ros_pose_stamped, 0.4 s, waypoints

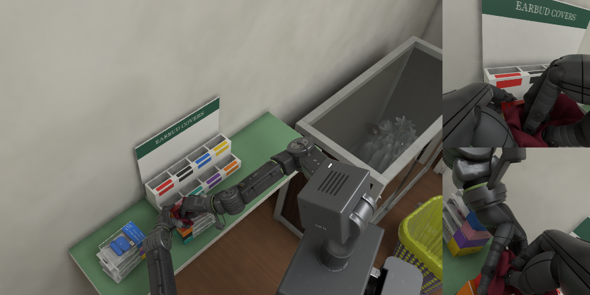R 525 -102 990, 35 16 -92, 89 26 38, 0, tips 17 34 105, 18 46 107, 4 43 106, -9 34 100, -24 40 92. L 548 -103 968, -30 -68 -67, -91 41 -1, 81, tips 14 9 104, 20 -89 104, 3 -87 105, -10 -88 102, -22 -79 90. Base. Camera 93 479 2207, 30 -57 -76, -87 -49 3
right_pose: {position: {x: 0.5254, y: -0.1018, z: 0.9901}, orientation: {x: 0.584, y: 0.788, z: 0.172, w: 0.097}}
right_gripper: {position: 0.0000}
right_thumb: {thumb_x: 0.0166, thumb_y: 0.0342, thumb_z: 0.1049}
right_index: {index_x: 0.0179, index_y: 0.0459, index_z: 0.1066}
right_middle: {middle_x: 0.0040, middle_y: 0.0426, middle_z: 0.1059}
right_ring: {ring_x: -0.0091, ring_y: 0.0340, ring_z: 0.0996}
right_little: {little_x: -0.0235, little_y: 0.0402, little_z: 0.0919}
left_pose: {position: {x: 0.5484, y: -0.1027, z: 0.9679}, orientation: {x: 0.498, y: -0.767, z: 0.223, w: 0.338}}
left_gripper: {position: 0.0806}
left_thumb: {thumb_x: 0.0143, thumb_y: 0.0092, thumb_z: 0.1036}
left_index: {index_x: 0.0198, index_y: -0.0891, index_z: 0.1043}
left_middle: {middle_x: 0.0033, middle_y: -0.0871, middle_z: 0.1055}
left_ring: {ring_x: -0.0104, ring_y: -0.0879, ring_z: 0.1024}
left_little: {little_x: -0.0224, little_y: -0.0794, little_z: 0.0900}
base: {forward: 0.0000, left: 0.0000, turn_left: 0.000}

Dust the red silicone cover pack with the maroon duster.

right_pose: {position: {x: 0.5627, y: -0.1252, z: 0.9883}, orientation: {x: 0.584, y: 0.787, z: 0.173, w: 0.097}}
right_thumb: {thumb_x: 0.0197, thumb_y: 0.0755, thumb_z: 0.0770}
right_index: {index_x: 0.0146, index_y: 0.0169, index_z: 0.0907}
right_middle: {middle_x: 0.0043, middle_y: 0.0294, middle_z: 0.0981}
right_ring: {ring_x: -0.0093, ring_y: 0.0338, ring_z: 0.0992}
left_pose: {position: {x: 0.5482, y: -0.1035, z: 0.9644}, orientation: {x: 0.499, y: -0.767, z: 0.221, w: 0.338}}
left_gripper: {position: 0.0701}
left_thumb: {thumb_x: 0.0128, thumb_y: -0.0173, thumb_z: 0.1070}
left_index: {index_x: 0.0176, index_y: -0.0733, index_z: 0.1080}
left_middle: {middle_x: 0.0038, middle_y: -0.0773, middle_z: 0.1060}
left_ring: {ring_x: -0.0103, ring_y: -0.0845, ring_z: 0.1031}
left_little: {little_x: -0.0229, little_y: -0.0812, little_z: 0.0888}
base: {forward: 0.0001, left: 0.0001, turn_left: 0.000}
